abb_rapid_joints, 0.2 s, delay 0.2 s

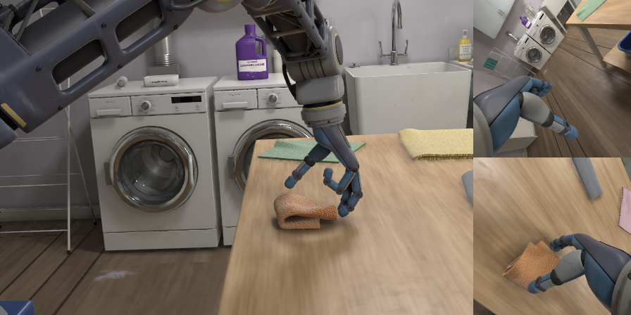R joints 63 55 39 76 136 -59 -107, 646 -519 43, -2 50 -87, 2 -87 -50, 78, tips 12 -6 104, 20 85 105, 5 84 106, -9 34 56. L joints 2 9 31 117 134 -29 -117, 641 -41 215, 0 0 -100, -100 0 0, 81, tips 13 10 103, 18 -89 104, 3 -89 105, -11 -90 102. Torso joints 524. Camera -290 -481 318, 97 9 -22, 7 -100 -6
T_ROB_R: MoveAbsJ [63.0,55.0,38.6,75.9,136.4,-59.2,-106.6], vmax, fine, tool0;
T_ROB_R: g_MoveTo 77.5;
T_ROB_R: Set_thumb [12.4,-5.7,104.5];
T_ROB_R: Set_index [20.4,84.5,105.0];
T_ROB_R: Set_middle [5.3,84.3,105.6];
T_ROB_R: Set_ring [-8.6,34.1,55.5];
T_ROB_L: MoveAbsJ [1.8,9.2,30.7,116.5,133.9,-29.2,-117.0], vmax, fine, tool0;
T_ROB_L: g_MoveTo 80.6;
T_ROB_L: Set_thumb [12.6,10.3,103.3];
T_ROB_L: Set_index [17.8,-89.0,104.3];
T_ROB_L: Set_middle [3.4,-89.5,105.3];
T_ROB_L: Set_ring [-10.6,-90.1,102.1];
Set_torso [523.6];

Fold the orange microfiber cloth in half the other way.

T_ROB_R: MoveAbsJ [62.8,53.2,38.8,79.4,136.3,-58.0,-104.2], vmax, fine, tool0;
T_ROB_R: Set_thumb [12.5,-5.6,104.5];
T_ROB_R: Set_index [20.4,84.8,105.0];
T_ROB_R: Set_middle [5.3,84.5,105.6];
T_ROB_R: Set_ring [-8.6,34.1,55.6];
